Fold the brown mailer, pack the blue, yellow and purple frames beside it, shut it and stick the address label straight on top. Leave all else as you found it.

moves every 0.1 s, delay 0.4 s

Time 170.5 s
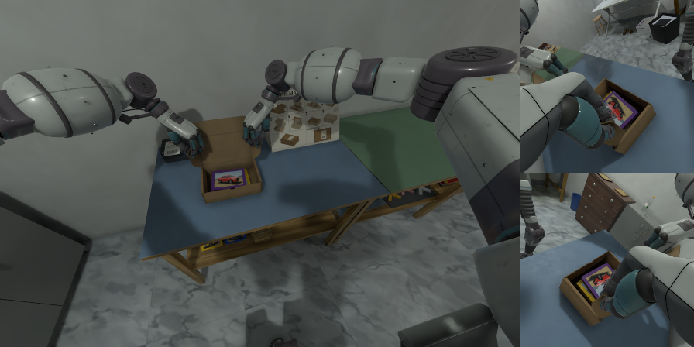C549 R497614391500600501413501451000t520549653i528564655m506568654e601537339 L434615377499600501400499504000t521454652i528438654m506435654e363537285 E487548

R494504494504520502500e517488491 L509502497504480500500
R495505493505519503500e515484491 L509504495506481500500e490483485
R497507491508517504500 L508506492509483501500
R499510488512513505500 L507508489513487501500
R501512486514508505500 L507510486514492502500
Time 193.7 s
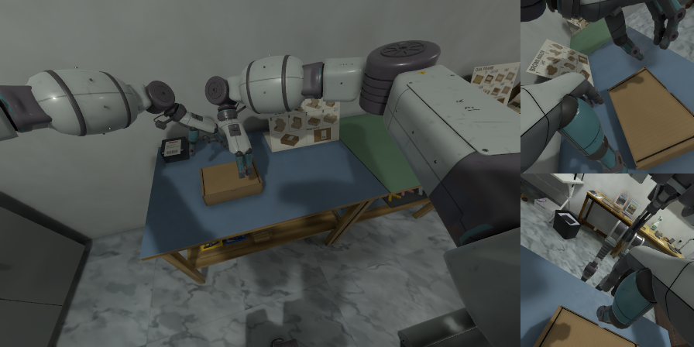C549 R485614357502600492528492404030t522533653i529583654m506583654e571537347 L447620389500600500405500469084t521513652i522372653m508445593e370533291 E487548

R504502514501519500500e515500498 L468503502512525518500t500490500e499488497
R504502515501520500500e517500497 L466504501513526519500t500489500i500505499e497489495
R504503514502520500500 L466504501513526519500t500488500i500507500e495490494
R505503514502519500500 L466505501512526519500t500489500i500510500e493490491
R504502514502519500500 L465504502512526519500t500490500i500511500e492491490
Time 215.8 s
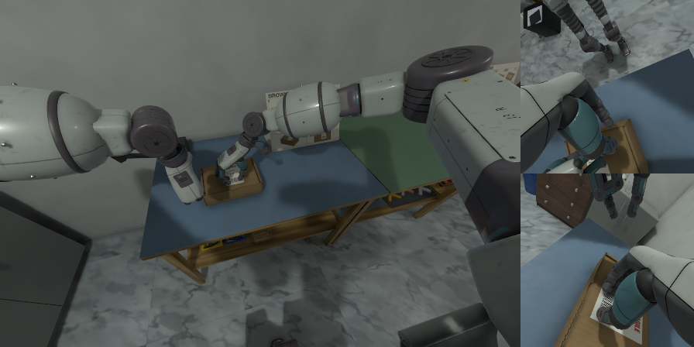C549 R473638364500600500404500471031t521532653i530583654m506583654e594538342 L446616337484579559453442566014t518475653i525436655m509445579e353527272 E487548

R523467498e525481489
R537474503e533486485
R547482506e540495481
R554486508e543499478
R555487508e543500476
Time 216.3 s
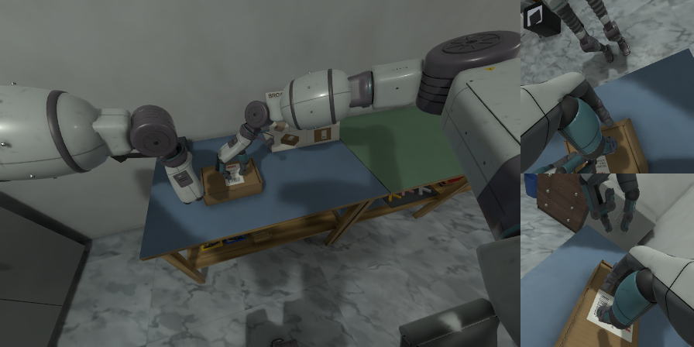C549 R479624363500600501404500471030t521533653i530583655m506584655e601531339 L446616337485579559453442566014t518475653i525436655m509445579e354527272 E487548

R553487507e539500476
R548488507e533500478
R536491505e524499483
R523496504
R510499502
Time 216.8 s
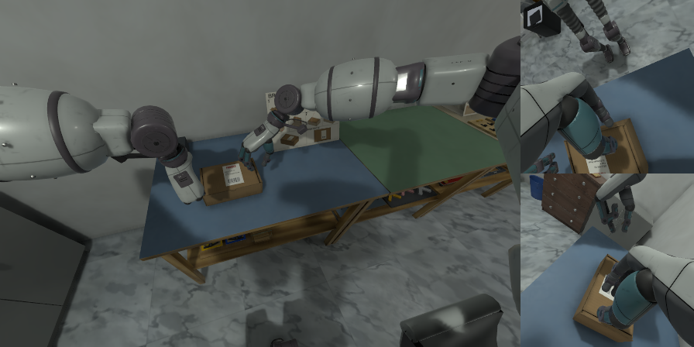C549 R503618366499600501404500471030t521533653i530583655m506584655e621530327 L446616337484579559453442566014t518475653i525436655m509445579e353527271 E487548

R503499502
hold
R500500500
hold
hold
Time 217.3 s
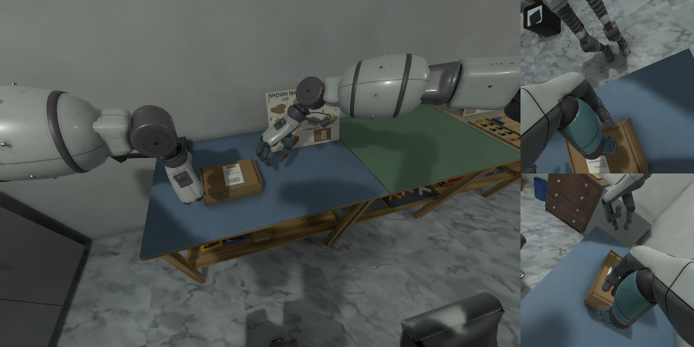C549 R514615368500600500404500471030t521533653i530583655m506584655e629530322 L446616337484579559453442566014t518475653i525436655m509445579e353527271 E487548

hold
hold
hold
hold
hold
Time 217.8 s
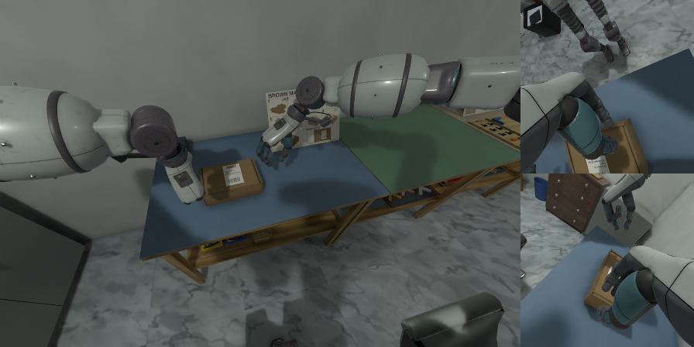C549 R514615368500600500404500471030t521533653i530583655m506584655e629530322 L446616337484579559453442566014t518475653i525436655m509445579e353527271 E487548

hold
hold
hold
hold
hold
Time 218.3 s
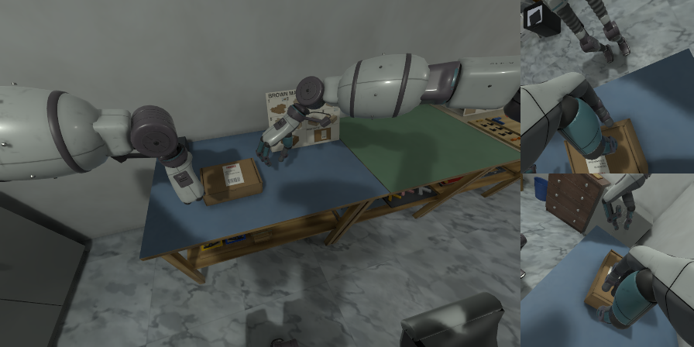C549 R514615368500600500404500471030t521533653i530583655m506584655e629530322 L446616337484579559453442566014t518475653i525436655m509445579e353527271 E487548

done
